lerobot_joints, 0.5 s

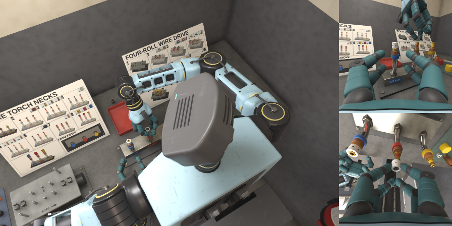R joints 82 5 -90 83 -74 99 -23, 338 37 190, -43 -10 -90, 22 -98 1, 13, tips 19 -13 131, 19 16 131, -19 6 130, -19 -6 130. L joints 29 56 -121 112 -101 -91 -141, 290 151 120, 90 -38 22, -39 -92 0, 42, tips 19 29 131, 19 -30 132, -19 -29 131, -19 29 131. Torso joints 778. Base. Camera -88 165 1079, 45 -23 -86, -49 -87 -2
{"right_j1.pos": 81.5, "right_j2.pos": 5.3, "right_j3.pos": -90.1, "right_j4.pos": 83.5, "right_j5.pos": -74.3, "right_j6.pos": 99.0, "right_j7.pos": -22.7, "right_grip.pos": 11, "right_thumb_x.pos": 18.5, "right_thumb_y.pos": -12.7, "right_thumb_z.pos": 130.6, "right_index_x.pos": 18.6, "right_index_y.pos": 16.2, "right_index_z.pos": 130.8, "right_middle_x.pos": -18.6, "right_middle_y.pos": 5.7, "right_middle_z.pos": 129.8, "right_ring_x.pos": -18.6, "right_ring_y.pos": -5.6, "right_ring_z.pos": 129.9, "left_j1.pos": 29.3, "left_j2.pos": 55.6, "left_j3.pos": -120.7, "left_j4.pos": 111.9, "left_j5.pos": -101.3, "left_j6.pos": -91.3, "left_j7.pos": -140.8, "left_grip.pos": 38, "left_thumb_x.pos": 18.6, "left_thumb_y.pos": 28.8, "left_thumb_z.pos": 131.1, "left_index_x.pos": 18.6, "left_index_y.pos": -29.6, "left_index_z.pos": 131.5, "left_middle_x.pos": -18.6, "left_middle_y.pos": -28.6, "left_middle_z.pos": 131.4, "left_ring_x.pos": -18.6, "left_ring_y.pos": 28.9, "left_ring_z.pos": 131.1, "t1.pos": 778.5, "forward.pos": 0.0, "left.pos": 0.0, "turn_left.pos": 0.0}

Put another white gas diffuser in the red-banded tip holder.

{"right_j1.pos": 81.4, "right_j2.pos": 5.6, "right_j3.pos": -90.2, "right_j4.pos": 83.8, "right_j5.pos": -74.4, "right_j6.pos": 99.0, "right_j7.pos": -22.7, "right_grip.pos": 0, "right_thumb_x.pos": 18.5, "right_thumb_y.pos": -4.7, "right_thumb_z.pos": 127.6, "right_index_x.pos": 18.6, "right_index_y.pos": 0.2, "right_index_z.pos": 124.8, "right_middle_x.pos": -18.6, "right_middle_y.pos": -5.2, "right_middle_z.pos": 124.0, "right_ring_x.pos": -18.6, "right_ring_y.pos": 5.7, "right_ring_z.pos": 124.0, "left_j1.pos": 29.3, "left_j2.pos": 55.6, "left_j3.pos": -120.7, "left_j4.pos": 111.9, "left_j5.pos": -101.3, "left_j6.pos": -91.3, "left_j7.pos": -140.8, "left_grip.pos": 38, "left_thumb_x.pos": 18.6, "left_thumb_y.pos": 28.8, "left_thumb_z.pos": 131.1, "left_index_x.pos": 18.6, "left_index_y.pos": -29.2, "left_index_z.pos": 131.5, "left_middle_x.pos": -18.6, "left_middle_y.pos": -28.4, "left_middle_z.pos": 131.1, "left_ring_x.pos": -18.6, "left_ring_y.pos": 29.2, "left_ring_z.pos": 131.1, "t1.pos": 778.5, "forward.pos": -0.1, "left.pos": 0.0, "turn_left.pos": 0.0}
